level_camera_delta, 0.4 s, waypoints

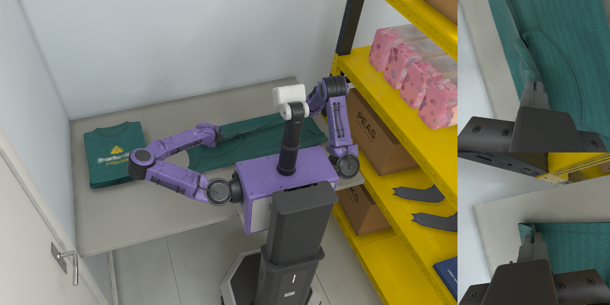R 401 1372 1517, 3 78 62, 31 58 -75, 4. L -50 1330 1277, 25 76 60, -25 65 -72, 3. Base. Camera 1423, 0 75 67, 100 0 0

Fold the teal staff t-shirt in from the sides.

R502508494507501498496 L505520485509510499498 B500500500
